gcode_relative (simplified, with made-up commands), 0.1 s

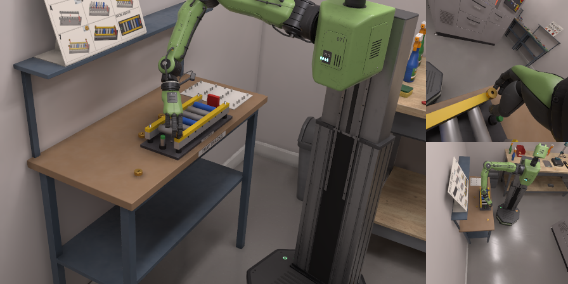R 383 -410 89, 0 -1 -100, 60 80 -1, 36, tips 15 23 124, 25 75 126, 6 71 125, -10 40 66. Base. Camera 1486 796 964, -64 -59 -49, -70 71 5

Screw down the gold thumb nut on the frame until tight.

G91 G1 X0.8 Y2.8 Z0.3 A-0.3 B-0.2 C-0.4 S36.5
M100 (middle) 0.0 1.0 0.1
